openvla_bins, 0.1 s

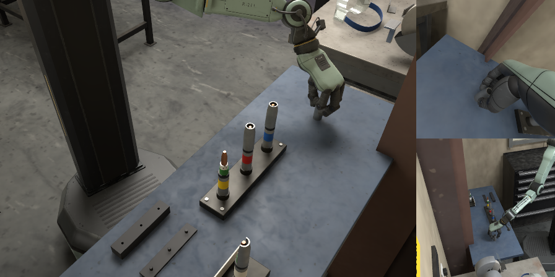R 312 -92 1120, 0 71 70, 60 56 -57, 19, tips 19 35 149, 31 73 150, 8 73 150, -13 48 80. Base. Camera 767, 0 -71 -70

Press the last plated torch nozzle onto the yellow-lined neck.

128 126 127 128 128 128 25 128 135 127 127 125 128 128 125 127 128 128 127 128 128 128
